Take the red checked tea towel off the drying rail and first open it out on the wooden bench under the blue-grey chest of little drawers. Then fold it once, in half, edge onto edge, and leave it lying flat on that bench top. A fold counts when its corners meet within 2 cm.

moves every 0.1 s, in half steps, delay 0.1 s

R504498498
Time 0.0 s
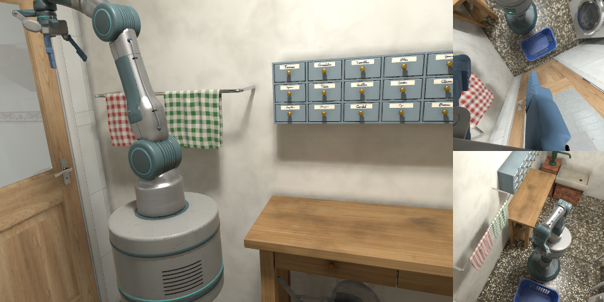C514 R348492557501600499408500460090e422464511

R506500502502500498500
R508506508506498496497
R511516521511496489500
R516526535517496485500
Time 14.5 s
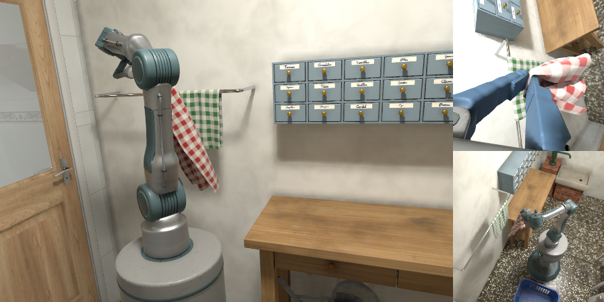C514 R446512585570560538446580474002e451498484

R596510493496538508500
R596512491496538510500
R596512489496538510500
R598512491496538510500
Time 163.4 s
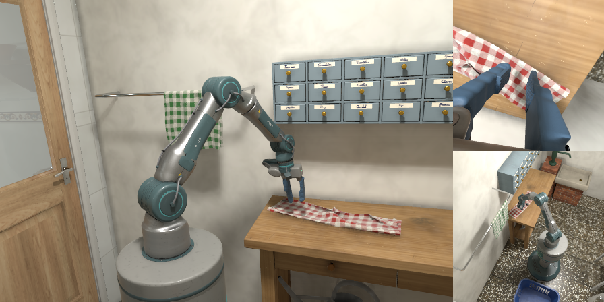C514 R559648586512599498411512543023e493521539

R472550587504518510500
R476550575504516508500
R484546551502510504500
R489540527502504502500
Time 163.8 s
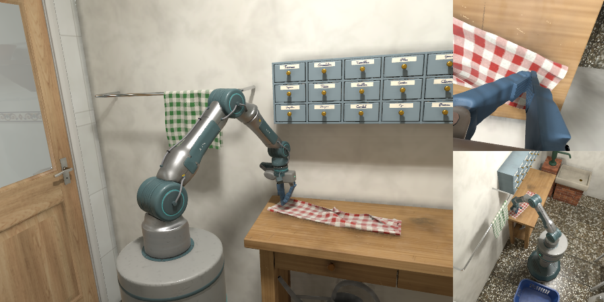C514 R554659604506600498416506554000e497532552

R494530508
R496518502
R496506496502498500500
R491502488502496500500
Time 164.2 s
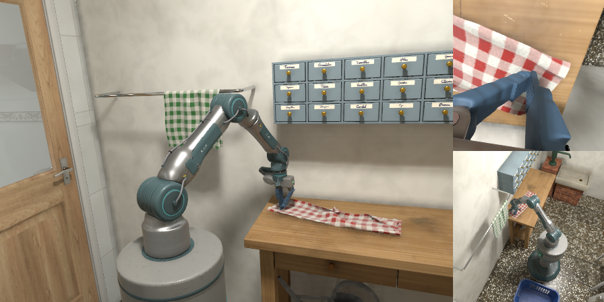C514 R553664606505600499417505555000e498537556

R483502475500490500500
R474502463498486500500
R470502455498484500500
R470502453498482500500
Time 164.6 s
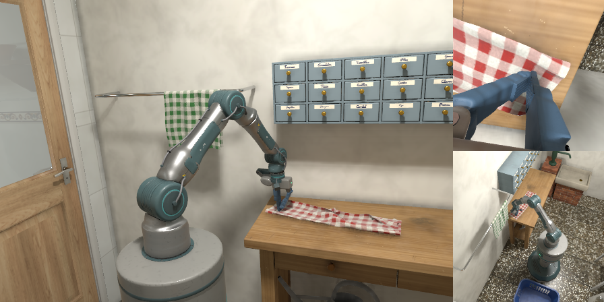C514 R549664602506600499413506549000e497534554

R472504451498482502500
R473504449498482502500
R475504449498482500500
R476504453498484500500
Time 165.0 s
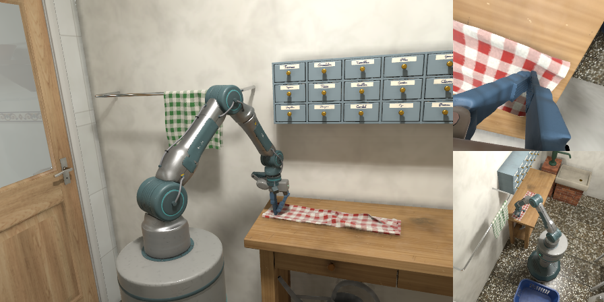C514 R544664592505600499407505537000e495529550

R482504465498490500500
R489500477498494502500
R493488484
R499472488500498500518
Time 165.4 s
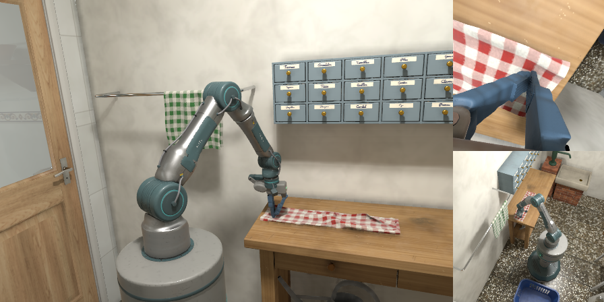C514 R541664587505600499405505530000e493526547

R515446477
R534428464500500498540
R554424449500500496540
R563428441500498494540
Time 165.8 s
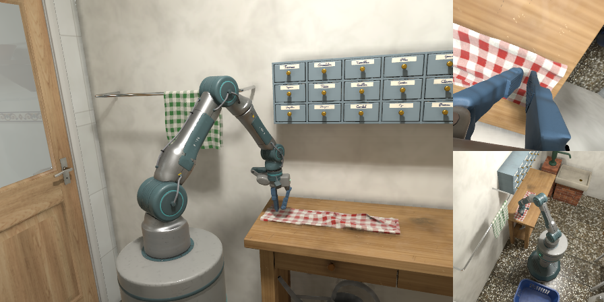C514 R546653582506600499405506530024e491521541

R565432441500498494538
R561436445500498496533
R544452458
R529468473500500498500
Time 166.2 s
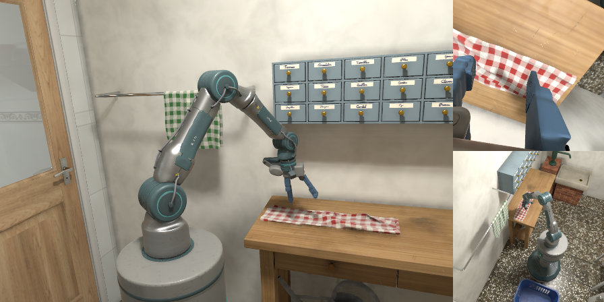C514 R559639570509600500405509529085e490516531

R511486487
hold
hold
hold
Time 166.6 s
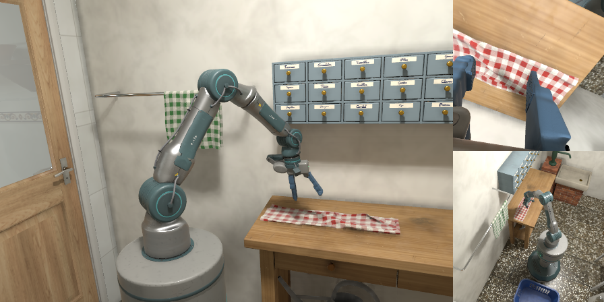C514 R562637568510600500405509529085e490515529

hold
R521500489498500496497
R547506480498500494490
R577512468498502492500
R598516461495502488485
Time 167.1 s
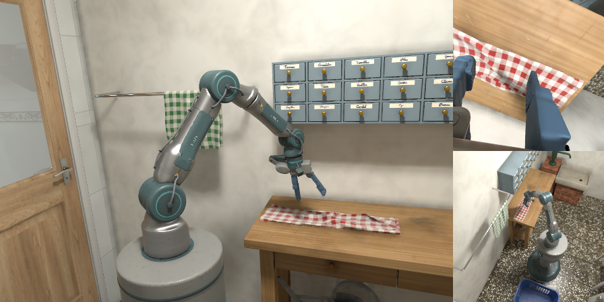C514 R567638566512599499405512529083e493516529

R606516457493502486500
R608516457493504486494
R608514457495504486500
R608514457495502486493
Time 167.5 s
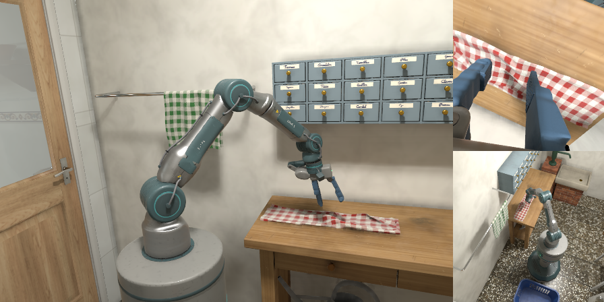C514 R588642558520598495407520530062e504524528

R608516457495502486500
R608516457495504486493
R608516457495504486500
R604514459493502484497
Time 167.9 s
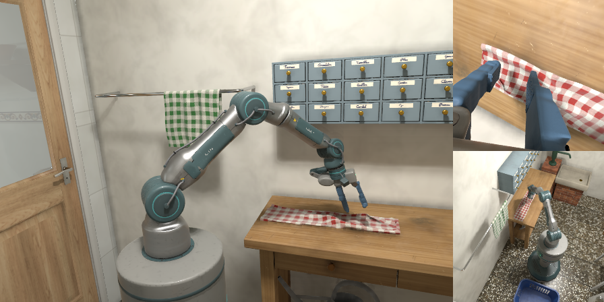C514 R612646550527596491409529531048e516536527

R585512468495502486500
R561506475498502490500
R531500486498500494500
hold
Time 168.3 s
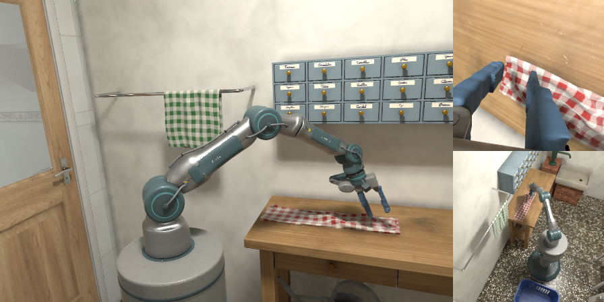C514 R630649543534593488412536531045e525548525

hold
hold
hold
hold
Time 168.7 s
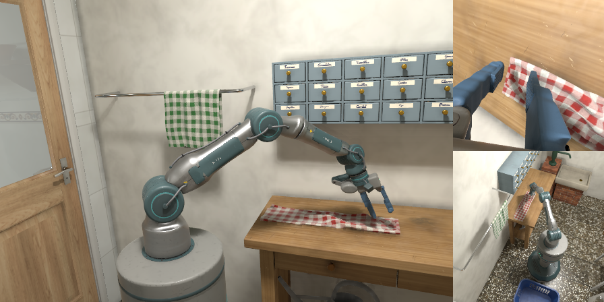C514 R631649542535593487413537531045e526549525

R498498500
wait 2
R506502500500496498494
R518508497500490496476
R536520494500482492500
R554526491497474488460
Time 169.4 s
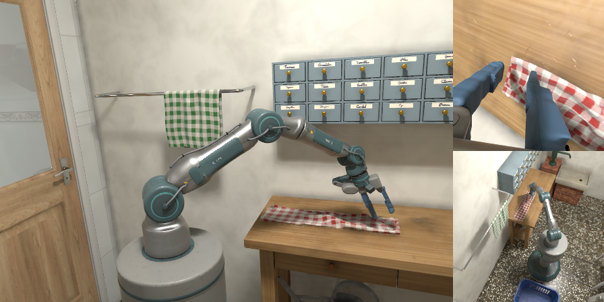C514 R633650542537592488412538528043e527550525

R564532491497470486476
R564534493497470484500
R544534496499480488500
R520530499500490494500
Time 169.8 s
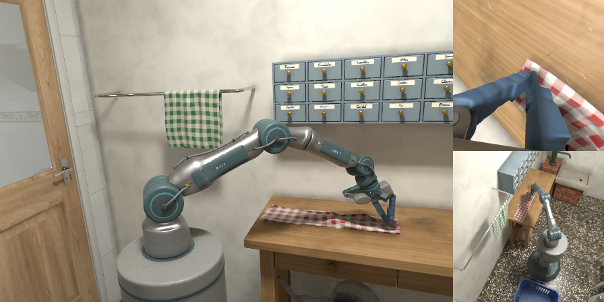C514 R646657541546589495412546510000e532560522

R506520502
R500512504
R502504510500500498500
R505498520500500496500
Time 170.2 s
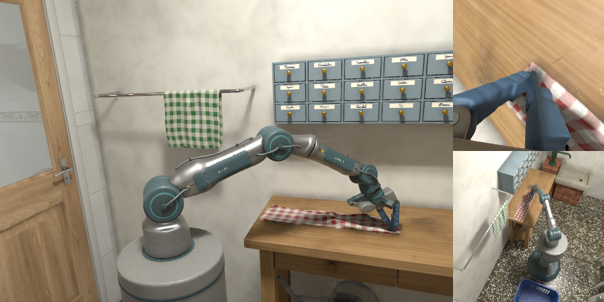C514 R649663541548588497413548506000e534565522

R510496532500500494500
R514496539500500492500
R516498543500500490500
R516496543500500490500
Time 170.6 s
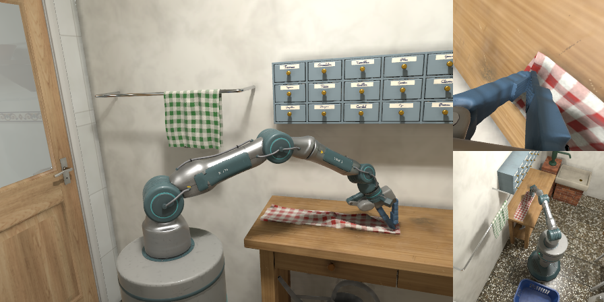C514 R652663547551586497414551506000e534568525

R516496543500500492500
R516496543500500492500
R516498543500500490500
R516494543500498490500
